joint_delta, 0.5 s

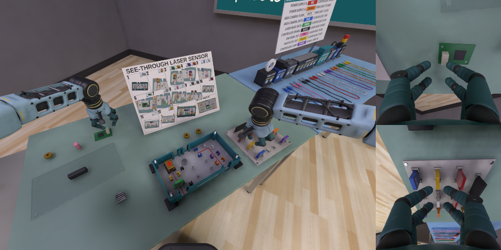R joints 95 52 -106 105 72 -85 25, 506 -281 71, 17 -29 -94, 87 50 1, 19, tips 19 -18 131, 19 17 132, -19 18 131, -19 -18 131. L joints 94 45 -113 64 92 -66 -41, 614 379 46, 18 10 -98, -49 87 0, 28, tips 18 22 131, 19 -22 131, -19 -21 131, -19 22 131. Torso joints 697. Base. Head 0 47. Camera 134 0 547, 68 0 -73, 0 -100 0

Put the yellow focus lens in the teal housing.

R476492489492477518507482t500510501i500490500m500490500r500510500 L500500500501500500500499t500499501i500500500m500500500r500500500 B500500500 E500500
